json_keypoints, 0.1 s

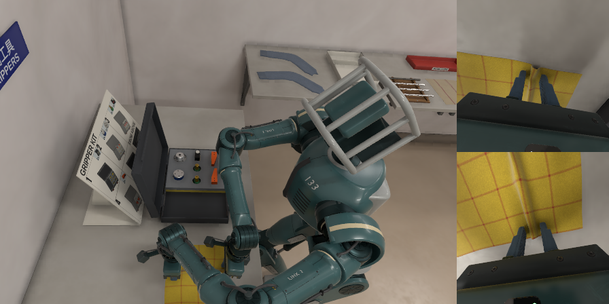R 329 172 15, 18 1 -98, 4 -100 0, 29. L 486 182 13, 0 0 -100, 4 -100 0, 28. Base. Camera 403 620 999, -6 -70 -71, -100 -1 9
{"right": {"points": [307.5, 171.3, 133.1, 327.8, 196.4, 15.0, 329.5, 147.8, 15.0]}, "left": {"points": [485.9, 181.9, 133.3, 487.3, 157.9, 13.4, 485.5, 205.7, 13.3]}, "base": [0.0, 0.0, 0.000]}

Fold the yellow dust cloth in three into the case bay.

{"right": {"points": [308.2, 171.7, 130.1, 328.3, 196.4, 11.9, 330.0, 148.0, 12.0]}, "left": {"points": [486.2, 182.0, 129.4, 487.3, 158.0, 9.4, 485.5, 205.6, 9.3]}, "base": [0.0, -0.2, 0.000]}
